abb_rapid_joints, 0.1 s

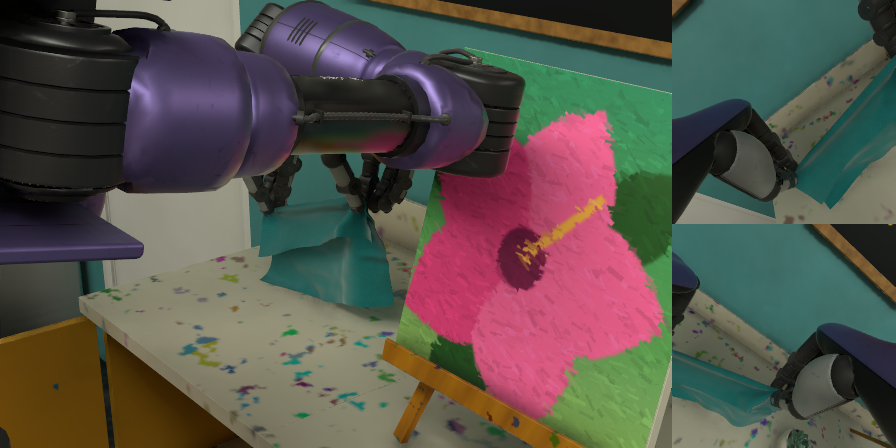R joints 78 -3 -88 85 34 -90 87, 769 190 229, 11 0 -99, 99 -1 11, 0, tips 26 69 218, 37 92 220, 6 87 219, -22 88 212, -48 91 191. L joints 20 40 -15 112 29 -76 25, 776 461 147, 11 -1 -99, -99 2 -11, 0, tips 25 -62 218, 36 -84 218, 7 -85 218, -22 -88 213, -48 -91 191. Torso joints 674. Camera -277 -1143 824, 56 75 -36, 80 -60 -2
T_ROB_R: MoveAbsJ [78.4,-2.8,-87.7,84.8,34.2,-89.6,87.4], vmax, fine, tool0;
T_ROB_R: g_MoveTo 0.0;
T_ROB_R: Set_thumb [26.3,69.3,217.9];
T_ROB_R: Set_index [37.5,92.2,220.1];
T_ROB_R: Set_middle [6.4,87.2,219.0];
T_ROB_R: Set_ring [-21.8,88.4,212.3];
T_ROB_R: Set_little [-48.5,91.4,191.5];
T_ROB_L: MoveAbsJ [20.1,39.8,-14.6,112.0,29.4,-75.8,24.8], vmax, fine, tool0;
T_ROB_L: g_MoveTo 0.0;
T_ROB_L: Set_thumb [25.0,-62.3,217.7];
T_ROB_L: Set_index [36.1,-84.1,218.3];
T_ROB_L: Set_middle [6.9,-84.7,218.0];
T_ROB_L: Set_ring [-21.9,-88.2,212.9];
T_ROB_L: Set_little [-48.2,-91.5,191.5];
Set_torso [674.2];

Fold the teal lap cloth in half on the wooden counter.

T_ROB_R: MoveAbsJ [78.6,-2.7,-87.5,84.3,34.3,-89.3,86.8], vmax, fine, tool0;
T_ROB_R: Set_thumb [27.3,84.9,212.7];
T_ROB_R: Set_index [36.2,81.8,216.2];
T_ROB_R: Set_middle [6.9,83.1,217.1];
T_ROB_L: MoveAbsJ [21.8,40.0,-14.6,112.0,30.3,-77.4,24.5], vmax, fine, tool0;
T_ROB_L: Set_thumb [27.4,-73.8,214.5];
T_ROB_L: Set_index [35.7,-81.3,217.1];
T_ROB_L: Set_middle [7.7,-85.0,217.6];
